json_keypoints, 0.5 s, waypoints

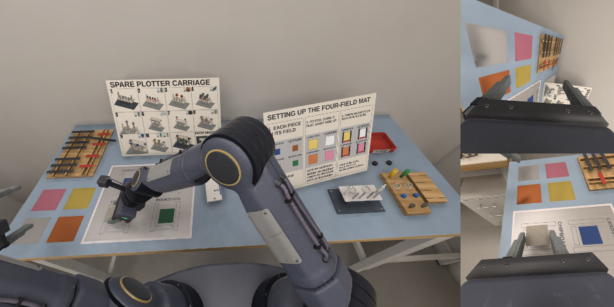R 336 346 58, -1 70 -71, 100 1 0, 50. L 325 575 129, 82 0 -57, 57 0 82, 110. Base. Head -3 50. Camera 49 0 665, 64 -4 -77, -5 -100 0
{"right": {"points": [337.3, 262.3, 143.6, 301.6, 345.9, 57.8, 371.2, 346.6, 57.9]}, "left": {"points": [227.1, 574.0, 198.0, 362.7, 574.5, 182.5, 288.2, 574.6, 76.0]}, "base": [0.0, 0.0, 0.000], "head": [-0.054, 0.871]}

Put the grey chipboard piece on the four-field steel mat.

{"right": {"points": [339.3, 266.0, 129.4, 305.5, 350.7, 44.4, 373.2, 350.8, 44.6]}, "left": {"points": [227.3, 573.2, 198.4, 362.9, 573.6, 182.9, 288.4, 573.9, 76.4]}}
